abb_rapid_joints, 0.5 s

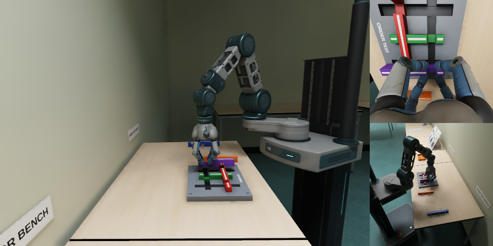R joints 53 -63 16 127 0 38 81, 462 -84 72, 0 0 -100, 32 -95 0, 27, tips 0 -23 156, 23 0 156, 0 23 157, -24 0 157. Torso joints 525. Base. Camera 896 685 409, -40 -89 -20, -91 41 -3
MoveAbsJ [53.4,-62.5,15.5,127.0,-0.1,37.7,80.6], vmax, fine, tool0;
g_MoveTo 27.5;
Set_thumb [0.0,-23.0,156.4];
Set_index [23.1,0.0,156.3];
Set_middle [0.0,23.5,156.6];
Set_ring [-23.5,0.0,156.8];
Set_torso [524.6];
Set_base [0.0,0.0,0.0];

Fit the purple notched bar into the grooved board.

MoveAbsJ [55.2,-64.7,18.6,125.0,-0.3,37.9,81.0], vmax, fine, tool0;
g_MoveTo 12.5;
Set_thumb [0.0,-10.4,150.8];
Set_index [3.7,0.0,147.0];
Set_middle [-1.0,2.5,146.4];
Set_ring [-1.6,0.0,145.8];
Set_base [0.2,0.0,0.0];
